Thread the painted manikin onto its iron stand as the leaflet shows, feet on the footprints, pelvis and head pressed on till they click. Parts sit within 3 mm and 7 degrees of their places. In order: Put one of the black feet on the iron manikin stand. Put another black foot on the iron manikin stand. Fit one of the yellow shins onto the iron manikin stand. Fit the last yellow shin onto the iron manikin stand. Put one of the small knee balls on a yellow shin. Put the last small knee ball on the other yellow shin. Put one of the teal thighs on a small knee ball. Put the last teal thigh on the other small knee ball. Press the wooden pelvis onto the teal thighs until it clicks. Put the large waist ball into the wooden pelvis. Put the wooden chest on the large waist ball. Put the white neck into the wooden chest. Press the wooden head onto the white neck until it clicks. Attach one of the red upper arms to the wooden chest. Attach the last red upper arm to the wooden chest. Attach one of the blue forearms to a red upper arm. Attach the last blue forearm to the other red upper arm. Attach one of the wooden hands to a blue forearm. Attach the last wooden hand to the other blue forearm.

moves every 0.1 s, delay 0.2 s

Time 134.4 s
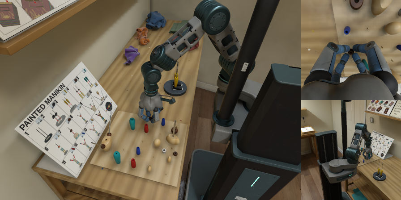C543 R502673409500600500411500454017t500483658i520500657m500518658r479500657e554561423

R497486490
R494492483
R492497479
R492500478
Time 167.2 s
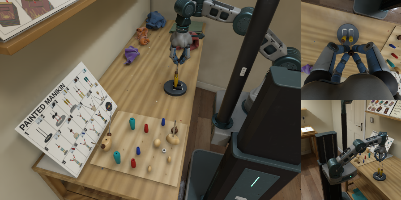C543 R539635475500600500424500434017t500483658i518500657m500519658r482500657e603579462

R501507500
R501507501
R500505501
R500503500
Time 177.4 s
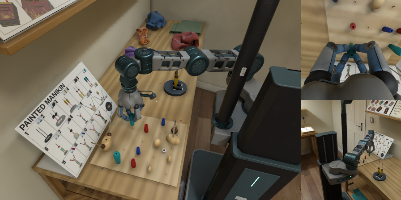C543 R481662401500600500419500442022t500481658i522500657m500522658r480500657e546607427

R500454501
R499451501
R501449502
R503448503
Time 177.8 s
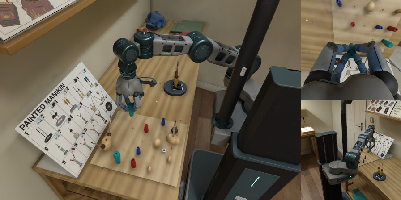C543 R481644401500600500419500442022t500481658i522500657m500522658r480500657e547591427

R509450509
R515455516
R521465527e525473503
R525475536501499499500
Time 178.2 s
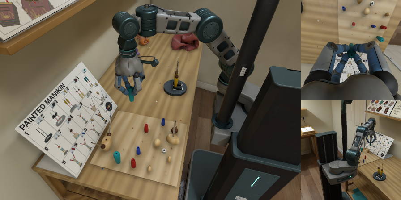C543 R483623404500600500419500442022t500481658i521500657m500522658r480500657e551569424

R527485541500498499500
R528493544
R529498541500499500500e529496529
R530498539500498500500
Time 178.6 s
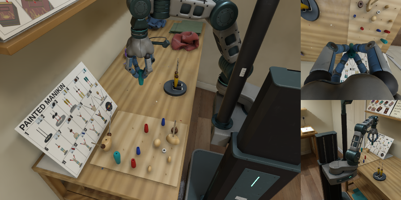C543 R493614419500600500420500440022t500481658i521500657m500522658r480500657e562559429

R530499542
R529501542500499499500
R529502542501499499500
R530503543500499499500
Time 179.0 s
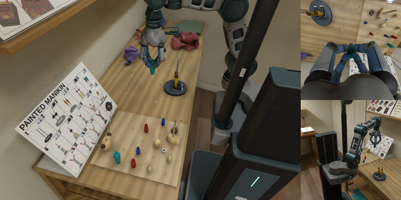C543 R506613437499600500421499439022t500481658i521500657m500522658r480500657e575557441

R532502543500499500500
R531502542500498500500
R532502543
R531503542500499499500
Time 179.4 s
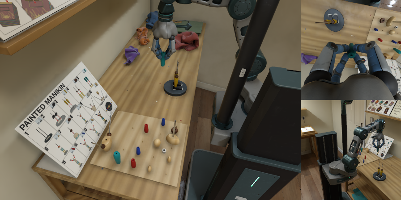C543 R518614455500600500422500437022t500481658i521500657m500522658r480500657e587558451

R528502540500499499500
R526501538500499500500
R523501535500499500500
R520503530500499500500
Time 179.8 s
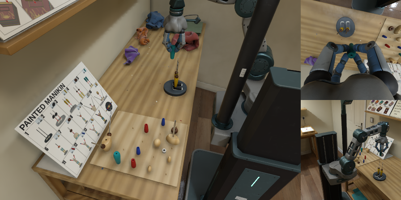C543 R530615473500600500423500436022t500481658i521500657m500522658r480500657e597559458

R514509521
R510514512
R506514506
R502510502
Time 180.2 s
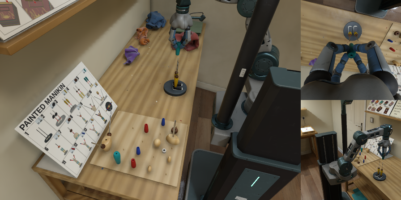C543 R538617484500600500424500435022t500481658i521500657m500522658r480500657e603561463

R499505500
hold
hold
R501501500
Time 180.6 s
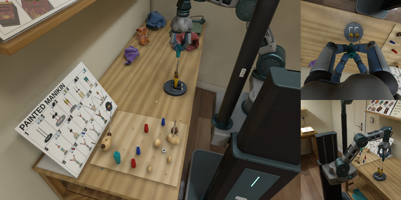C543 R539621485500600500424500435022t500481658i521500657m500522658r480500657e604565465

R501502500
R502503499
R501504499500500501500
R501504500
R501504500
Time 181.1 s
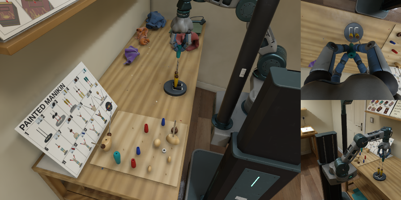C543 R539622485500600500424500435022t500481658i521500657m500522658r480500657e604566465

R500504500
R500505500
R500506500
R500506500
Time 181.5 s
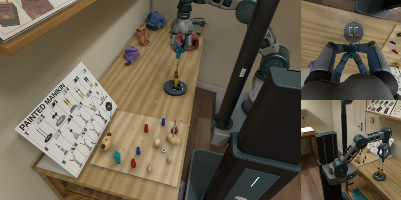C543 R539623485499600500424500435022t500481658i521500657m500522658r480500657e604568465

R500505500
R499504500
Ri488501495r512501495
hold
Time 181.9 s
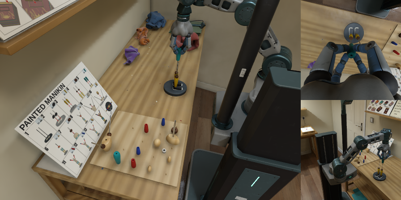C543 R539626485499600500424500435022t500481658i521500657m500522658r480500657e604570466

Ri488501495r512501495
Ri488501494r512501494
R500501500
R500503499
R501507499
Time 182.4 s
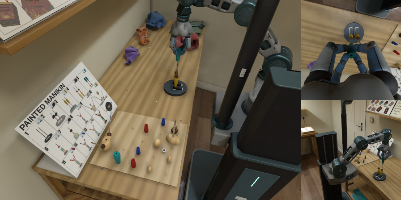C543 R539626485499600500424500435022t500481658i521500657m500522658r480500658e604571466

R501512499i488501494r512501494
R501518499i488501495r512501495
R501523499i488501495r512501495
R501526499i488501495r512501495
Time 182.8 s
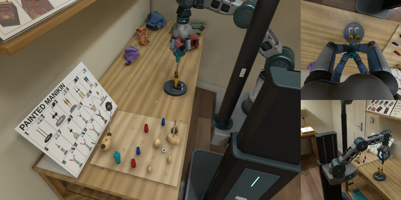C543 R539630485499600501424500435022t500481658i521500657m500522658r480500657e604576466

R501526499i489501494m499486494r512501494
R501523499i489501494m499486494r513501494
R501517499i489501494m499486494r513501494
R501510500i489501495m499486494r513501494
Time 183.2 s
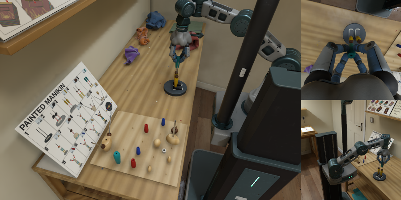C543 R539639485499600501424500435022t500481658i521500657m500522658r480500658e603584466

R501505499i489501495m499486494r513501494
Ri489501495m499486494r513501494
Ri489501495m499486494r513502494
Ri489502495m499486494r513502494
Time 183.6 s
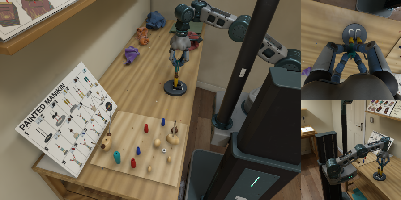C543 R539644485499600500424499435022t500481658i521500657m500522658r480500658e603589466

Rt500507497i492501497m499489496r510501496
Rt500502499i497500499m500496499r503500499
Rt500499500i501500500m500501500r499500500
Rt500497500i503500500m500503500r497500500
Rt500495500i505500500m500505500r495500500
R500500500t500490499i509500500m500508499r492500499
Rt500492499i505500500m500505499
Rt500496499m500502499r497500499
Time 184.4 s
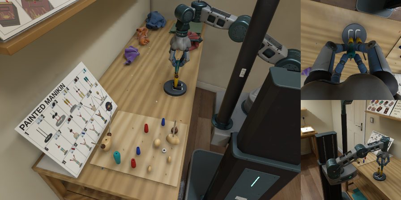C543 R539645485499600500424499435028t500478658i523500657m500525658r476500658e603589466

Rm500499500
Rt500501500r501500500
Rm500499500
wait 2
R500496500
R500491501
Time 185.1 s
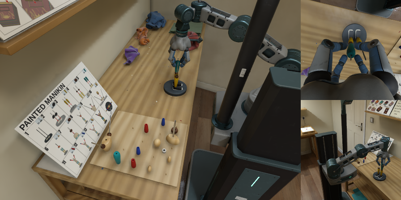C543 R539645485499600500424500435038t500471657i529500657m500529658r471500657e603589466

R501484500
R501476499
R500468498
R498464497
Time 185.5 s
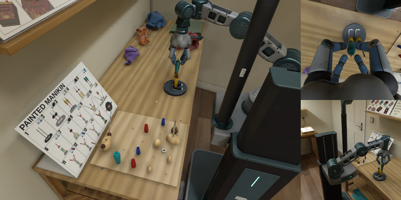C543 R539640485499600500424499435038t500471657i529500657m500529658r471500657e603585466

R494465492
R490470484
R485481474
R483490467
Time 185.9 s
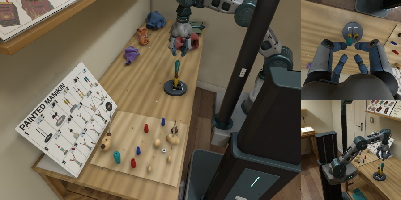C543 R538625482499600500424499435038t500471657i529500657m500529658r471500657e604571465

R480496461500501499500
R479498457
R476500454500501500500
R476501453t500499500i501500500m500501500r499500500
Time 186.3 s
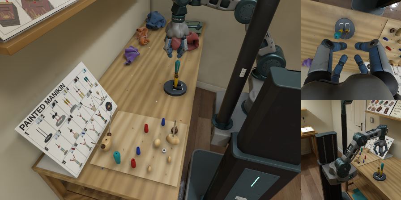C543 R530621468500600500424500435038t500471657i529500657m500529658r471500657e599566460

R475501454500501500500
R475501455
R475501454500501501500
R476501453500501501500
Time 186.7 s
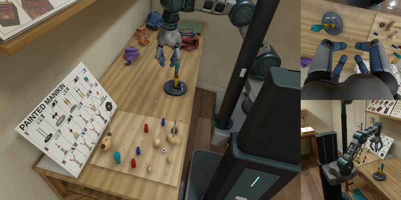C543 R520622448500600500423500437040t500471657i529500657m500529658r471500657e591566453

R476501453500501500500
R474501454
R474501454500501501500
R475500453500501501500t500499500i501500500m500501500r499500500
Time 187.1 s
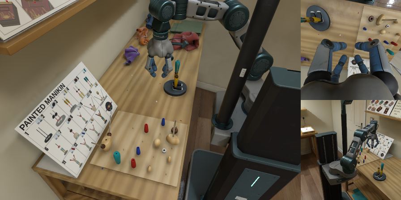C543 R510622428500600501422501438040t500471657i530500657m500529658r470500657e580567444

R476500453
R476501454500501500500
R477500455
R477500455
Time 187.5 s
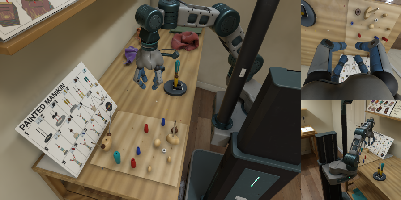C543 R499623408500600501421501439042t500470657i530500657m500530658r470500657e567567434

R475499454500501501500
R473498453e470507462
R473498452
R475500451500501501500t500499500i501500500m500501500r499500500
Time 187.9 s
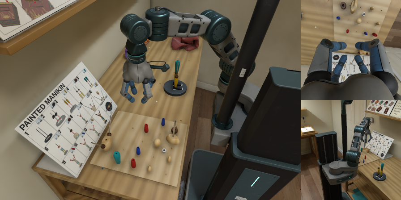C543 R489623389500600500420501440042t500470657i530500657m500530658r470500657e556568420

R477505453
R478511455500501501500
R478522460500501500500
R479531466
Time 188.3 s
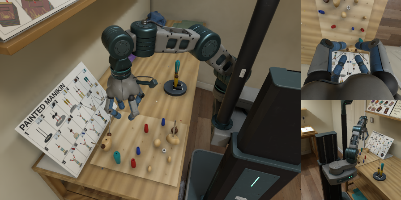C543 R478625366500600500419501441043t500469657i531500657m500531658r469500658e541576398

R483538478
R488541488
R493540497e498509501
R496537500
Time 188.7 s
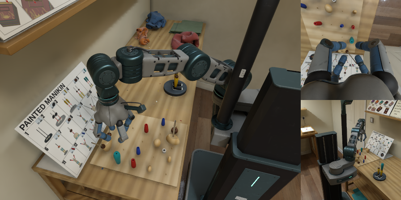C543 R472638356501600501419501442044t500469657i531500657m500531658r469500658e535584389

R497535502e500503503
R496534502
R496532502
R498528502
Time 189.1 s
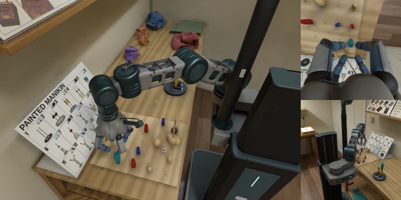C543 R470656355501600501419501442044t500469657i531500657m500531658r469500658e533588388

R499522501
R499517500
R500514499
R500512500
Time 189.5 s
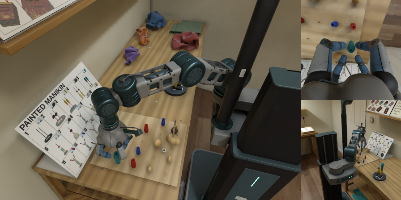C543 R469665356500600500419501442044t500469657i531500657m500531658r469500658e532591389

R500510501
R501509502
R501505501
hold
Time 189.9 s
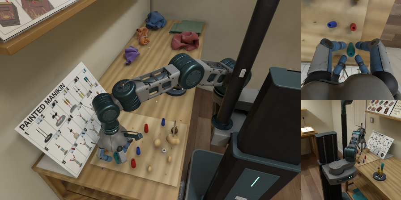C543 R469670356500600500419501442044t500469657i531500657m500531658r469500658e531593389

R500500500
R500500500
Rt500505500i495500500m500494500r505500500
hold
Rr505500500
Rt500505500i495500500m500494500r505500500
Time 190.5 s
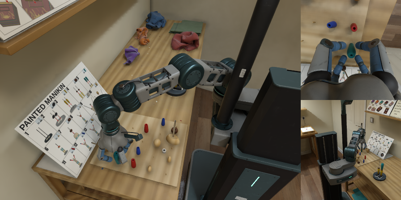C543 R469671356500600500419500442042t500469657i531500657m500531658r469500657e531594389

Rt500505500i495500500m500494500r505500500
Rt500505500r505500500
Rt500505500i495500500m500494500r505500500
Rt500500499i495500500m500499500r505500500
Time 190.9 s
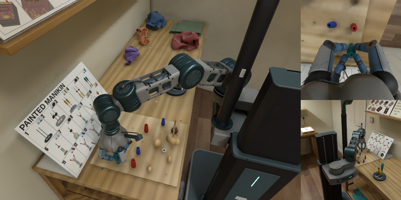C543 R469671356500600500419500442027t500477657i524500657m500522658r476500658e531594389

Rt500501500i499500500m500498499r501500500
Rt500504498i495500497m500493496r505500497
Rt500508497i491500495m500488494r510500495
Rt500509496i487500494m500486493r513500494
hold
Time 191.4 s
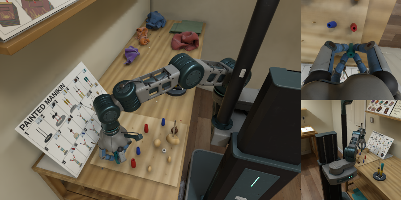C543 R469671356500600500419500442025t500478658i522500658m500521658r479500658e531593389

Rm500487494
Ri489500495
Re500492497
Re500488496
R500497499
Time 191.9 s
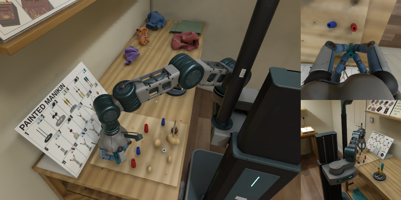C543 R469671356500600500419500442023t500479657i521500657m500520657r480500657e531594389

R500493500
R500491501
R501490501
R501489500
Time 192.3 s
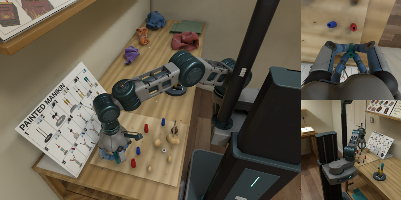C543 R469670356500600500419500442023t500479657i521500657m500520657r480500657e532590388

R501486499
R501480498
R501474498
R501466499
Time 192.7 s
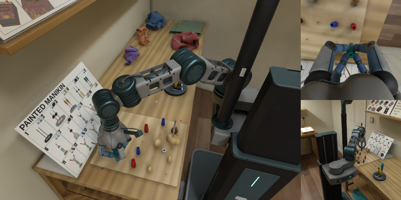C543 R469665356500600500419500442023t500479657i521500657m500520657r480500657e532588388

R502460499
R502455499
R502454499e500497496
R503452502
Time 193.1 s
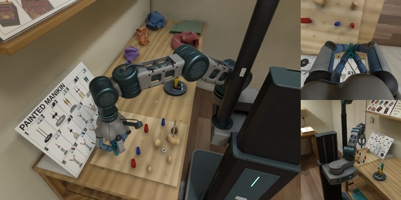C543 R469651355500600500419500442023t500479657i521500657m500520657r480500657e534584388

R507451507e504487497
R511451513
R514453519
R518464529
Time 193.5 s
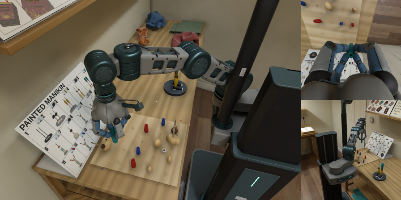C543 R471631357500600500419500442023t500479657i521500657m500520657r480500657e535580387

R522476537500499500500
R525487542
R525493545
R526497546500499499500
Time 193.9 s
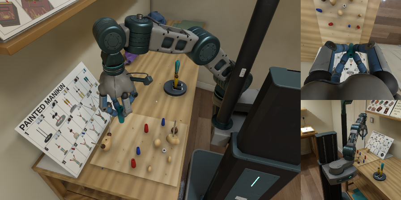C543 R479614370499600500419499441023t500479657i521500657m500520657r480500657e545567400

R527499547
R527501547500499499500
R526502546e527492539
R526502545500499499500e523498541
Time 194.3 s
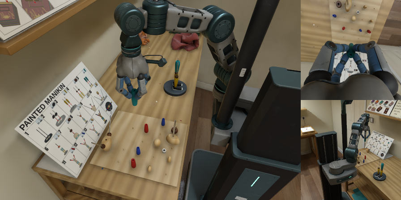C543 R490614390500600500420500440022t500479657i521500657m500520657r480500657e559559416

R526500545500499500500
R527502544500499500500
R529502543500498499500
R529501546
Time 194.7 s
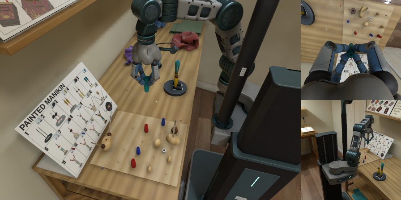C543 R501614409499600500421499439022t500479657i521500657m500520657r480500657e570558432

R527500546
R525501545500499500500
R524502545e521503523
R524501545
